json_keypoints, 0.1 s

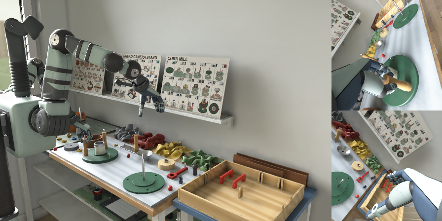R 368 -424 372, 0 0 -100, 100 0 0, 81, tips 13 -10 103, 18 89 104, 3 89 105, -11 90 102. L 376 106 116, 1 0 -100, -68 74 -1, 16, tips 12 -24 104, 20 -51 105, 5 -54 105, -8 -36 47. Base. Camera -375 -1211 657, 70 66 -25, 68 -73 -1
{"right": {"points": [368.7, -424.2, 492.3, 318.1, -424.0, 372.4, 418.7, -424.0, 372.2], "thumb": [12.5, -10.3, 103.3], "index": [17.8, 89.0, 104.3], "middle": [3.3, 89.5, 105.3], "ring": [-10.6, 89.9, 102.2]}, "left": {"points": [375.6, 106.5, 236.0, 364.1, 119.6, 115.9, 388.6, 93.0, 116.1], "thumb": [12.5, -23.8, 104.2], "index": [20.2, -50.8, 105.2], "middle": [5.2, -54.3, 104.7], "ring": [-8.2, -36.4, 47.1]}, "base": [0.0, 0.0, 0.000]}

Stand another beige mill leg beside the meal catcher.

{"right": {"points": [368.7, -424.4, 492.3, 318.1, -424.1, 372.4, 418.7, -424.1, 372.2]}, "left": {"points": [375.7, 106.5, 235.8, 364.0, 119.8, 115.7, 388.8, 92.8, 115.9], "thumb": [12.7, -24.0, 103.9], "index": [19.7, -51.3, 105.1], "middle": [5.2, -54.4, 104.6], "ring": [-8.2, -36.1, 47.0]}, "base": [-0.2, 0.0, 0.000]}
